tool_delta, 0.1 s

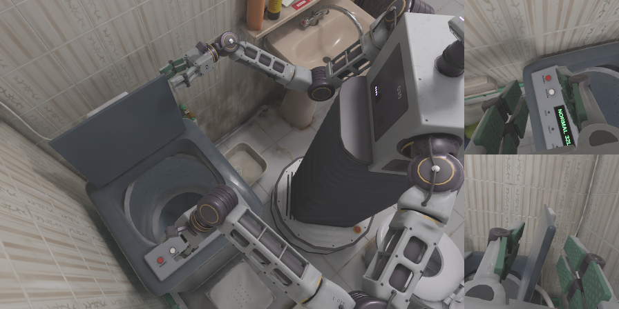R -199 816 628, -78 0 -63, -62 17 77, 56. L -152 871 112, -52 81 -27, -63 -15 76, 50. Camera 2013, 0 92 40, 100 0 0

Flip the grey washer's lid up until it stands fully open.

R502482455500500500500 L500500499
